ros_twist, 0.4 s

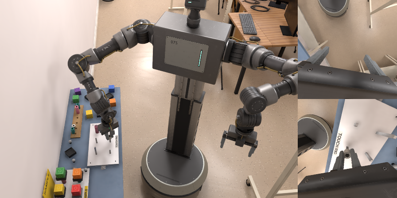R 416 -323 67, 0 0 -100, 85 -52 0, 20. L 465 351 371, 0 0 -100, 0 100 0, 110. Base. Camera 1271 253 1359, -67 -26 -70, -38 93 2

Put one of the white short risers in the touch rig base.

right_twist: {linear: {x: -0.003, y: -0.001, z: -0.026}, angular: {x: 0.00, y: 0.00, z: 0.00}}
right_gripper: {position: 0.000}
left_twist: {linear: {x: 0.000, y: 0.000, z: 0.000}, angular: {x: 0.00, y: 0.00, z: 0.00}}
left_gripper: {position: 0.110}
cmd_vel: {linear: {x: 0.000, y: 0.000}, angular: {z: 0.000}}
